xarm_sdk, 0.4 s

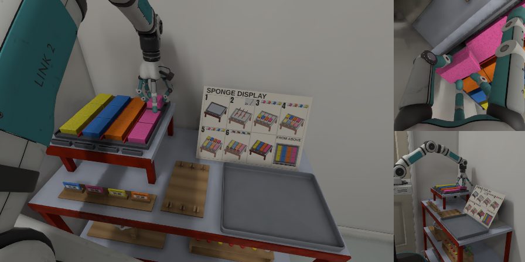R 700 179 222, -2 0 -100, -15 99 0, 50, tips 0 -33 146, 109 -35 133, 19 26 147, -19 27 147, -107 -35 134. Base. Camera 99 -156 596, 76 20 -62, 29 -96 5
arm.set_servo_cartesian([700.2, 178.6, 222.1, -180.0, -1.4, -171.3])
arm.set_gripper_position(268)
arm.move_thumb(0.0, -33.3, 146.5)
arm.move_index(108.9, -35.2, 132.9)
arm.move_middle(18.9, 26.4, 146.7)
arm.move_ring(-19.2, 26.8, 146.9)
arm.move_little(-106.9, -35.0, 134.4)
base.move(0.0, 0.0, 0.0)

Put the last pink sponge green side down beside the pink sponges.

arm.set_servo_cartesian([701.7, 180.9, 221.3, -181.5, 1.8, -172.2])
arm.set_gripper_position(263)
arm.move_thumb(-1.0, -32.6, 146.3)
arm.move_index(110.7, -36.0, 131.4)
arm.move_middle(19.2, 25.8, 146.6)
arm.move_ring(-18.8, 26.1, 146.5)
arm.move_little(-110.6, -35.8, 131.0)
base.move(0.1, 0.1, 0.0)
